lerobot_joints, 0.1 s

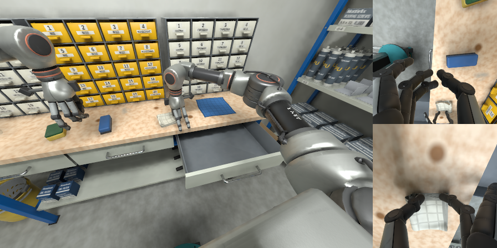R joints 94 28 -91 71 -90 89 36, 650 -163 880, 7 0 -100, -99 -12 -7, 29, tips 0 -31 145, 23 103 129, 0 16 146, -23 102 129. L joints 122 31 -121 72 -60 87 25, 621 224 1012, 0 1 -100, 99 -12 0, 7, tips 0 13 145, 23 -51 147, 0 -11 147, -23 2 139. Torso joints 567. Base. Camera 129 -29 1304, 70 -26 -66, -35 -94 0
{"right_j1.pos": 93.5, "right_j2.pos": 28.4, "right_j3.pos": -91.2, "right_j4.pos": 70.5, "right_j5.pos": -89.7, "right_j6.pos": 88.5, "right_j7.pos": 35.5, "right_grip.pos": 23, "right_thumb_x.pos": 0.0, "right_thumb_y.pos": -30.9, "right_thumb_z.pos": 145.0, "right_index_x.pos": 23.0, "right_index_y.pos": 102.6, "right_index_z.pos": 129.2, "right_middle_x.pos": 0.0, "right_middle_y.pos": 16.0, "right_middle_z.pos": 146.1, "right_ring_x.pos": -23.0, "right_ring_y.pos": 102.2, "right_ring_z.pos": 128.8, "left_j1.pos": 122.1, "left_j2.pos": 31.0, "left_j3.pos": -121.5, "left_j4.pos": 71.5, "left_j5.pos": -60.3, "left_j6.pos": 87.1, "left_j7.pos": 25.5, "left_grip.pos": 5, "left_thumb_x.pos": 0.0, "left_thumb_y.pos": 13.1, "left_thumb_z.pos": 145.3, "left_index_x.pos": 23.0, "left_index_y.pos": -51.2, "left_index_z.pos": 146.8, "left_middle_x.pos": 0.0, "left_middle_y.pos": -11.2, "left_middle_z.pos": 146.5, "left_ring_x.pos": -23.0, "left_ring_y.pos": 2.0, "left_ring_z.pos": 139.2, "t1.pos": 566.6, "forward.pos": 0.0, "left.pos": 0.0, "turn_left.pos": 0.0}

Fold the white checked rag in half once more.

{"right_j1.pos": 94.4, "right_j2.pos": 28.3, "right_j3.pos": -90.9, "right_j4.pos": 70.5, "right_j5.pos": -89.3, "right_j6.pos": 89.4, "right_j7.pos": 35.5, "right_grip.pos": 24, "right_thumb_x.pos": 0.0, "right_thumb_y.pos": -31.4, "right_thumb_z.pos": 145.0, "right_index_x.pos": 23.0, "right_index_y.pos": 104.1, "right_index_z.pos": 127.7, "right_middle_x.pos": 0.0, "right_middle_y.pos": 16.5, "right_middle_z.pos": 146.4, "right_ring_x.pos": -23.0, "right_ring_y.pos": 101.8, "right_ring_z.pos": 129.6, "left_j1.pos": 122.2, "left_j2.pos": 31.1, "left_j3.pos": -121.5, "left_j4.pos": 71.6, "left_j5.pos": -60.3, "left_j6.pos": 87.1, "left_j7.pos": 25.5, "left_grip.pos": 5, "left_thumb_x.pos": 0.0, "left_thumb_y.pos": 12.5, "left_thumb_z.pos": 144.7, "left_index_x.pos": 23.0, "left_index_y.pos": -51.4, "left_index_z.pos": 146.9, "left_middle_x.pos": 0.0, "left_middle_y.pos": -11.1, "left_middle_z.pos": 146.6, "left_ring_x.pos": -23.0, "left_ring_y.pos": 1.4, "left_ring_z.pos": 139.4, "t1.pos": 566.7, "forward.pos": 0.1, "left.pos": 0.0, "turn_left.pos": 0.0}
